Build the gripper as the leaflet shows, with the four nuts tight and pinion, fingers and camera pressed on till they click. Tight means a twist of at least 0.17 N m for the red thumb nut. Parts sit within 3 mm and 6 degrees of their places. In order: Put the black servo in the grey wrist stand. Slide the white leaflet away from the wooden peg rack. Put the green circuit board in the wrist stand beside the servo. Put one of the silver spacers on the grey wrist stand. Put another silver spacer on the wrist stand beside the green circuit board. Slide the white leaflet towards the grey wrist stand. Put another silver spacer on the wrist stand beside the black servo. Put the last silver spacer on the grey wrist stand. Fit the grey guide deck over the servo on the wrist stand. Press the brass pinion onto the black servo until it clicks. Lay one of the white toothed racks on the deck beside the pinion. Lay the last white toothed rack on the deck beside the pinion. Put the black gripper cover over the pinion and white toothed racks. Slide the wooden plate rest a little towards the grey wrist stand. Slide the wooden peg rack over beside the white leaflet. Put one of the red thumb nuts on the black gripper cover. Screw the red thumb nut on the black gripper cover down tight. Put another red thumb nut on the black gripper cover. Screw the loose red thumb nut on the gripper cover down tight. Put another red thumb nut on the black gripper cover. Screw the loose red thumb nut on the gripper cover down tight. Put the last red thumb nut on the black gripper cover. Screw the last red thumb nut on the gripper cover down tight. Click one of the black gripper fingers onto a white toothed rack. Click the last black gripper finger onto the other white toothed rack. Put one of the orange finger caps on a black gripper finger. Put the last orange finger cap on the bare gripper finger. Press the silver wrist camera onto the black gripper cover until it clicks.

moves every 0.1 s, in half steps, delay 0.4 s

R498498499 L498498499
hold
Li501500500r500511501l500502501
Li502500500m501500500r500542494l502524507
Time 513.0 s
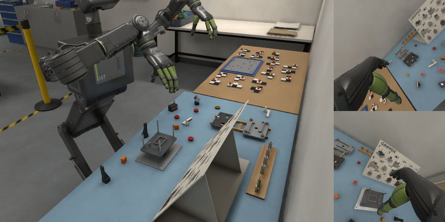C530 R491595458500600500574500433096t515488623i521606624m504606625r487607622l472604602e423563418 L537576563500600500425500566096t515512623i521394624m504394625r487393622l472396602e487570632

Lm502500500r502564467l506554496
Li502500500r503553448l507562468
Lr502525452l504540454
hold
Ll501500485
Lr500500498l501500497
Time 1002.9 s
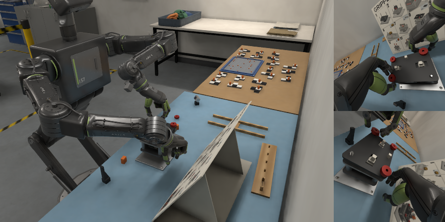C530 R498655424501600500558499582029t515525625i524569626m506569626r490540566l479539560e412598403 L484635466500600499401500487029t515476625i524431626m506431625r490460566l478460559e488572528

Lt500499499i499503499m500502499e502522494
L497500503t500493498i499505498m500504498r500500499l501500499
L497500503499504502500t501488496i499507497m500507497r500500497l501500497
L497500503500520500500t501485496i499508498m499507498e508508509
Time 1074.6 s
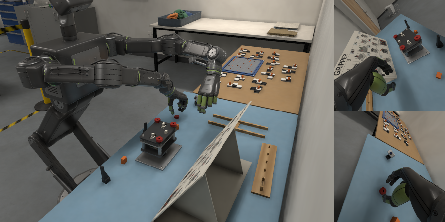C530 R505659519500600500579500562035t515522625i524572626m506572626r490540566l479539560e443585446 L533630474501600499538500593029t515475624i523431625m507430626r490460566l478461560e498584553

L496496499
hold
hold
Rt500506500i500494500m500494500
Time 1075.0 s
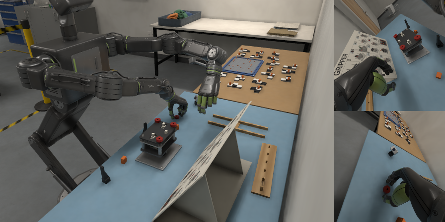C530 R505666518500600500579500562035t515522625i524572626m506572626r490540566l479539560e442594445 L533630474501600500538500593029t515475624i523431625m507430626r490460566l478461560e498583553

hold
Rt500506500i500494500m500494500
Rt500505500i500494500m500494500
Rt500505500i500494500m500494500
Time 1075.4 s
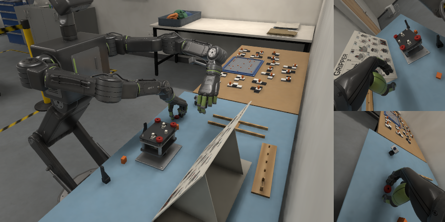C530 R505666518500600500579500562033t515523625i524571626m506571626r490540566l479539560e442594445 L533630474501600499538500593029t515475624i523431625m507430626r490460566l478461560e498583553

Ri500494500m500494500
Rt500503499i500498499m500498499
Rt501508498i499497499m500497498r500500498l500500499
Rt501513496i499496498m500496497r500500497l500500497
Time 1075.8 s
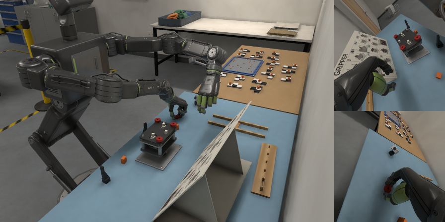C530 R505666518500600500579500562020t515528625i524564626m506564626r490540566l479539560e442594445 L533630474501600499538500593029t515475624i523431625m507430626r490460566l478461560e498583553

Rt501513496i499495498l501500497
Rt501513496i499493498m500494498r500500497
Rr500500497l501501497
Ri499492498m500493498
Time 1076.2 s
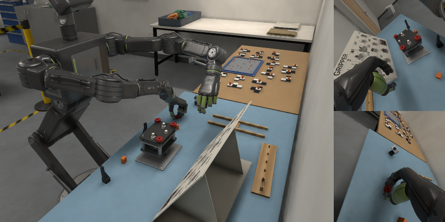C530 R505666518500600500579500562019t515529625i524563626m506563625r490540565l479539559e442594445 L533630474501600499538500593029t515475624i523431625m507430626r490460566l478461560e498583553

Rr500500497
Rr500501497l500500498
hold
Rr500501497l500500498
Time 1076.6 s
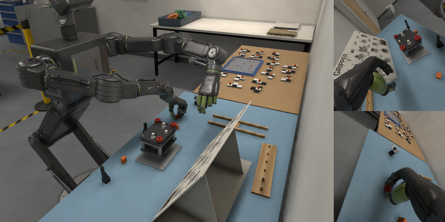C530 R505666518500600500579500562017t515530624i524563626m506563626r490540561l479540555e442594445 L533630474501600499538500593029t515475624i523431625m507430626r490460566l478461560e498583553

R497498497
hold
Rr499501499l500501499
hold
hold
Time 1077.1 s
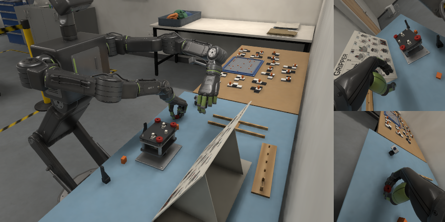C530 R505666518500600500579500562017t515530624i524563626m506563626r490541558l479540553e442594445 L533630474501600499538500593029t515475624i523431625m507430626r490460566l478461560e498583553

R496480499r500502499l500501499e499504496
R495460496e493508483
R490438484500494500500e489506469
R484422470500486500500e481510454
R473422447500480500500
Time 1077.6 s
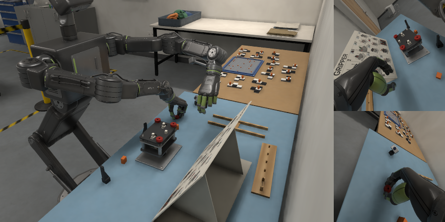C530 R505665518500600500579500562017t515530624i524563626m506563626r490542556l478541551e442594444 L533630474501600499538500593029t515475624i523431625m507430626r490460566l478461560e498583553

R466426428500476500500
R461434418500472500500
R458444413499470502500
R455454408501472503500
